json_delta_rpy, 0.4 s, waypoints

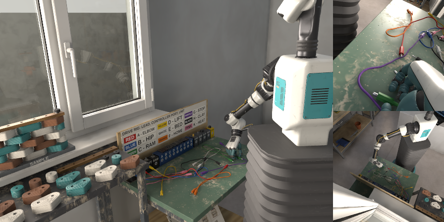R 74 -518 -2, -20 20 -96, 71 71 0, 11, tips 17 29 106, 17 66 108, 7 43 74, -10 40 66, -21 39 60. Base. Camera 469 944 783, 1 -95 -30, -100 0 -4

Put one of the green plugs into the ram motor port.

{"arm": {"position": {"x": -2.8, "y": -1.3, "z": -1.6}, "rotation": {"roll": -0.1, "pitch": 0.0, "yaw": 0.0}, "grip": 0.04, "thumb": {"thumb_x": -0.1, "thumb_y": 5.1, "thumb_z": -0.1}, "index": {"index_x": 0.0, "index_y": -5.0, "index_z": 0.0}, "middle": {"middle_x": 0.1, "middle_y": 0.1, "middle_z": -0.7}, "little": {"little_x": 0.8, "little_y": 0.0, "little_z": -0.3}}}
